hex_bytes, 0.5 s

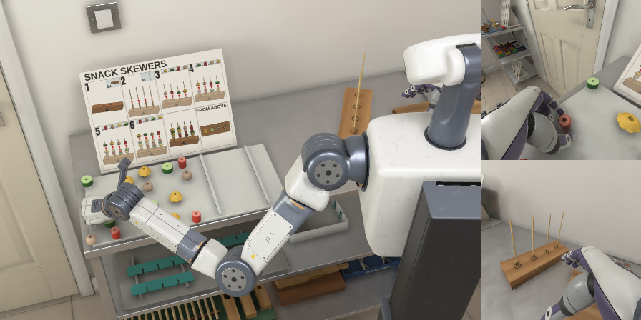R 497 1108 1365, -48 88 -2, -30 -14 94, 96, tips 15 -12 123, 21 106 124, 4 106 125, -13 107 122, -28 104 102. L -387 1230 1085, 3 87 50, 100 0 -6, 21, tips 15 -22 124, 15 -71 126, 6 -44 74, -10 -40 66, -22 -39 60. Base. Camera 1261, -1 69 72, 100 1 0

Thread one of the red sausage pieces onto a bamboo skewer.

80080080080080080000080080080080080080080080080080080080080080080080580080A800800800E008037C17F9802858800800800800800800800800800800800800800
